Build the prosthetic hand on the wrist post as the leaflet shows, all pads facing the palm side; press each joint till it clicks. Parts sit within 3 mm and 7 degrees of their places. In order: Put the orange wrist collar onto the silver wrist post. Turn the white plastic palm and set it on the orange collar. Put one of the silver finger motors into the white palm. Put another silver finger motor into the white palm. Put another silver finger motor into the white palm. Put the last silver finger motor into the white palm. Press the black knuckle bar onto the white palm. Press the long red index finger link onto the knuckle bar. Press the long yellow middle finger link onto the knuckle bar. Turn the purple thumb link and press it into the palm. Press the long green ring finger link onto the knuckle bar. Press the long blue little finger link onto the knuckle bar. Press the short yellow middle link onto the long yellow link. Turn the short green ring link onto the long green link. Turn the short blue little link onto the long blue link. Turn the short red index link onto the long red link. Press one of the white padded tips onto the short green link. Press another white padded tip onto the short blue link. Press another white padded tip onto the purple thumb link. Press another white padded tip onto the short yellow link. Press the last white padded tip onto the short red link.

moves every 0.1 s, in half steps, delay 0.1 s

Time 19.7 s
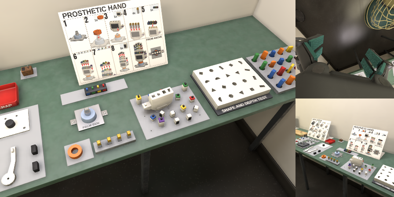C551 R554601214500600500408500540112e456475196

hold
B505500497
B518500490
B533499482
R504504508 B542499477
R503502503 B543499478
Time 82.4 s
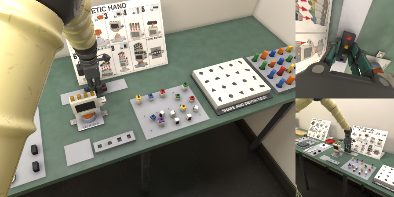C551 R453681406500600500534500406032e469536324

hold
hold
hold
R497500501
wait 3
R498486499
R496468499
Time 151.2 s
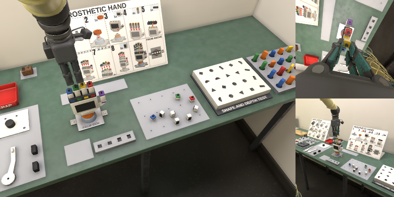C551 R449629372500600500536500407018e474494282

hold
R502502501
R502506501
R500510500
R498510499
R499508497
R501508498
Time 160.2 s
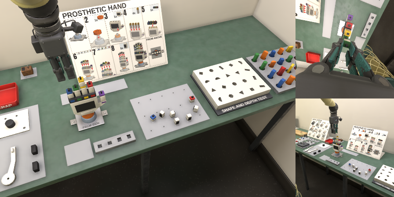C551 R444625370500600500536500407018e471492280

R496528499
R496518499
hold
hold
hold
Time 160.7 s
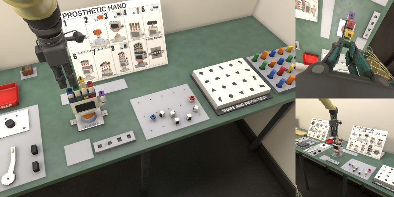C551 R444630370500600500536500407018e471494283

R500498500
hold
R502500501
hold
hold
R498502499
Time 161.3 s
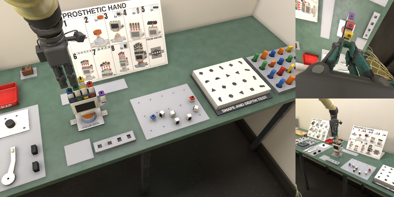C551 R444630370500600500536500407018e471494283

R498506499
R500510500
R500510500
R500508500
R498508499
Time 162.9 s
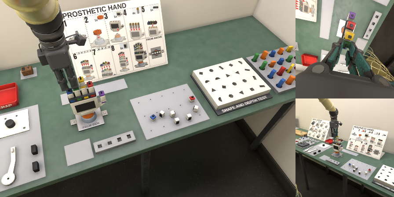C551 R444633370500600500536500407018e471495284

R500512500
R500512500
R500512500
hold
hold
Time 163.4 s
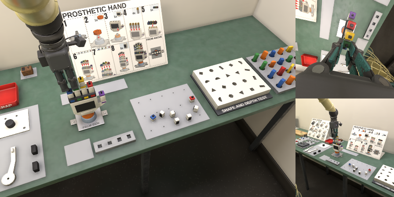C551 R444634370500600500536500407018e471495285

R502508501500500500514
R500504500500500500510
hold
R498494499
R498484499
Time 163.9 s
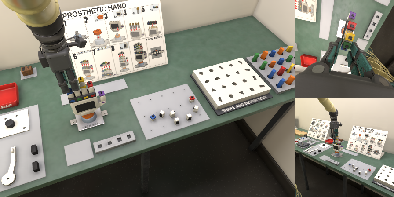C551 R444635370500600500536500407028e470495285

R502470501
R511446500
R523430500
R546440502
R568468506500502500500e537498475
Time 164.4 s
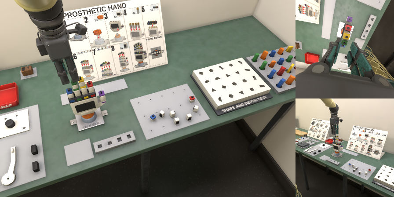C551 R450621370500600501536500407028e475492277

R590506509499512502500e537508492
R601534509500526500503e533516508
R604554508498544499503e520520520
R604562508501560498497e506522530
R601568509501566498500e502524537
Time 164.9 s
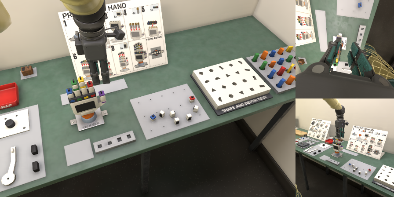C551 R476630373499600500506500400031e483496279

R598570506501566498500
R595576507501568498500
R589582507501568498505
R580590508501566498500
R570594506501564498500
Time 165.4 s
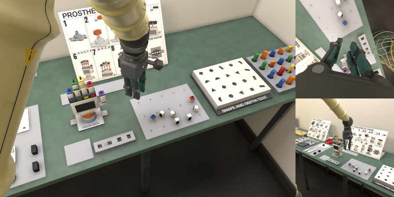C551 R501652374499600500447499415026e485507293

R552590504501550498500
R533582502501532498500
R517562500503516499500
R505542498503506499500
R498524499
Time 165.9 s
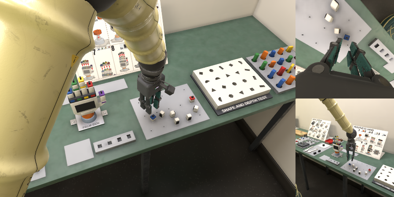C551 R510671375500600500426500433026e487518303

R497514501
R497506501
hold
hold
hold
hold
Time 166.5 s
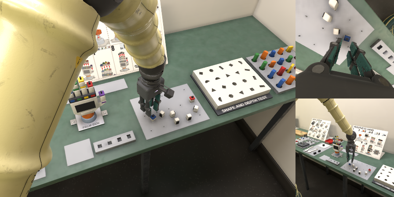C551 R510673375500600500426500433026e487519304

R498506499
R499514497
R501524498
R501528498
R500526500
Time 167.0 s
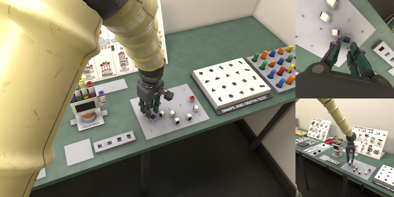C551 R510678375500600500426500433026e488522307

R500520500
R498512499
R498506499
hold
R500500500
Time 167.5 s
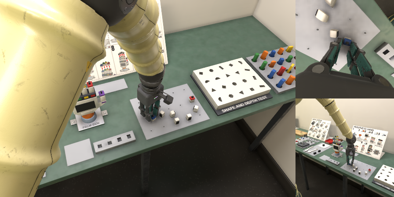C551 R510681375500600500426500433026e489525308

R500500500500502500484
hold
R498498499
hold
hold
hold
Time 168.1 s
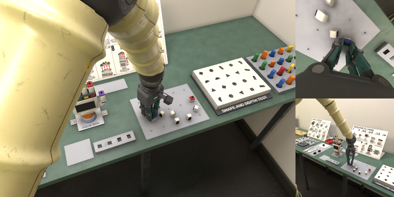C551 R510681375500600500425500434018e488525308

R500486500
R500466500
R498436499
R496412499
R496390501e477438453
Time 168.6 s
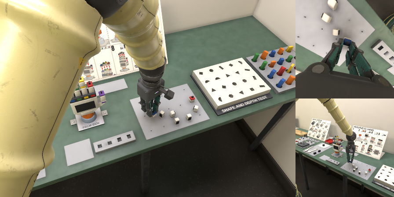C551 R510669375500600501425500433018e487517302

R496380501498498499500
R488378498
R474384497498494499500
R444402495498480499500
R416424491498466499500
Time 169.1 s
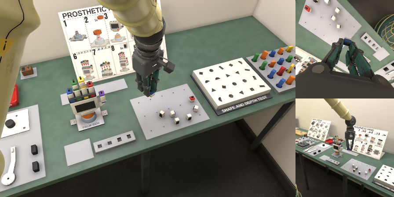C551 R503639374500600500430500428018e479500287

R393444489499454502500
R386454486499446502500
R386458486499442502500
R383458487497442501500
R383460489497442501500
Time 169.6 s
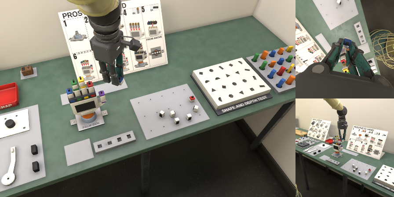C551 R474625371500600500472500404019e473491278

R383460487500442500500e480482478
R383462487499442502500e482484481
R385468488499444502500e487490489
R403492491499454502500
R426520492499464502500
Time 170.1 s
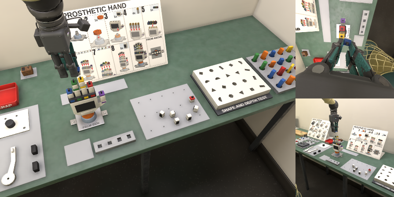C551 R444617368501600500522500402019e467488274

R455550496499474502500
R477568500499482502500
R491562501499490502500
R498544499
R499526497
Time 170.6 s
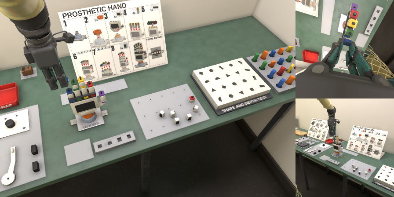C551 R438631368500600499536499407019e467493283

R498514499
R500506500
R500502500
hold
R501500498
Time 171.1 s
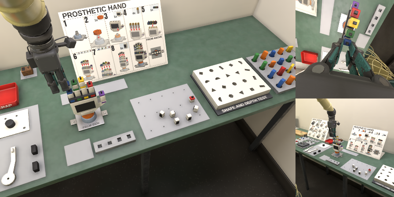C551 R438633367500600500536500407019e467494284

R500500500
hold
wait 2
R500502500
R500506500
R500510500
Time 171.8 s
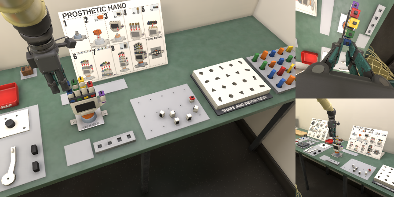C551 R438634368500600500536500407019e467494285

R498510499
R498510499
R500508500
R500506500
hold
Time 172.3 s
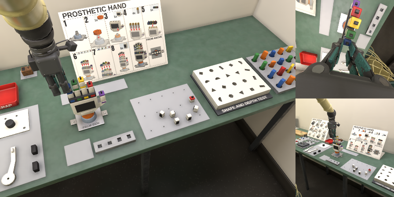C551 R438636368500600500536500407019e466495286

hold
hold
R500504500
R500508500
R500510500
R500512500
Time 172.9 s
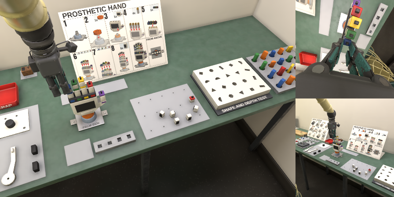C551 R438637367500600500536500407019e466495287

hold
hold
R502508501499500502514
R502504501499498502509
R499502502
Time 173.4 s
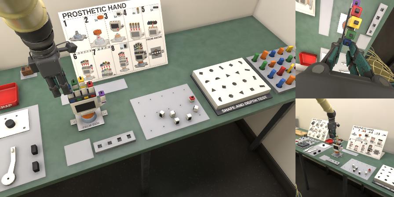C551 R438638367500600500536500407032e466495287

R497496501
R498484499
R503468499
R512444502
R526426505
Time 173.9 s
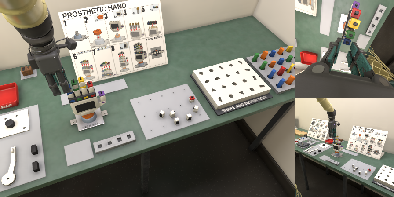C551 R439631368500600500537500407028e468493283

R549432511
R574454518500504500500
R597486527500512500500
R609514529500520500503
R611532529499534497500
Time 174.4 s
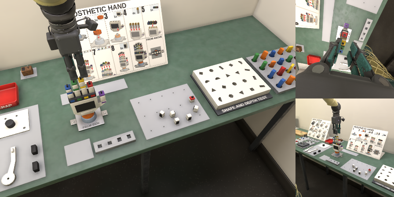C551 R460622373499600500529500404028e480494277

R611542528499548497500e511522529
R609548529501554498500e507524534
R609550529501558498500e508530537
R609550529501558498500e509534539
R609550529501558498500e512536543
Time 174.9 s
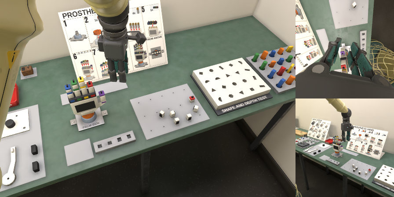C551 R490635381499600499481499402031e485502287

R607548528503560499500e514540543
R607548528503560499500
R609548529501558498500
R606548530501558498500
R604550531501558498500
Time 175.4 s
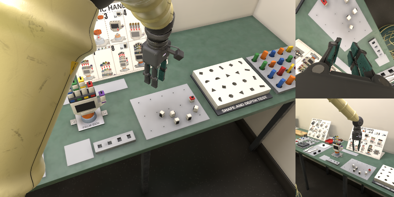C551 R519648388499600499433499426031e491515298

R604552529501558498500
R607556528501554498500
R601558526503548499500
R585558522503534499500
R566556518501520498500
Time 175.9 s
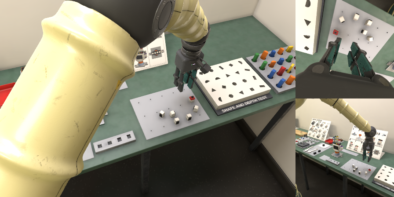C551 R546663395499600499407499463031e499535309

R540546512501510496500
R521534508
R508522503503502499500
R502514501
hold
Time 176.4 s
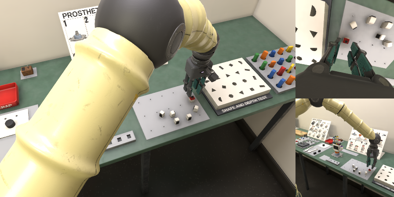C551 R553672397500600500405500468031e502544313

hold
R496498501
hold
hold
hold
R498504499
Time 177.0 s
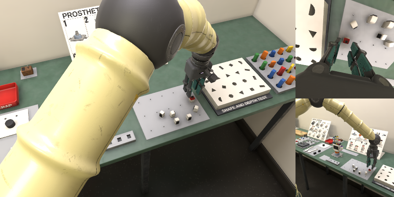C551 R553672397500600500405500467031e502544313

R498512499
R498524499
R498530499
R498528499
R499520497
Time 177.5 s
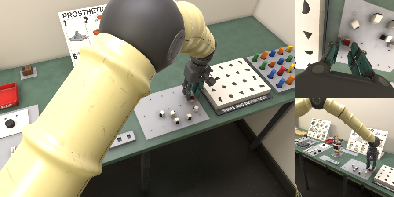C551 R553679397500600500405500467031e503548315

R499512497
R499506497
R500502500
R500500500500500500479
hold
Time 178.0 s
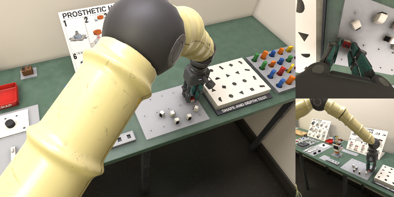C551 R553681397500600500405500467030e503549315

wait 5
R498498499
hold
R496496499
hold
R498498499
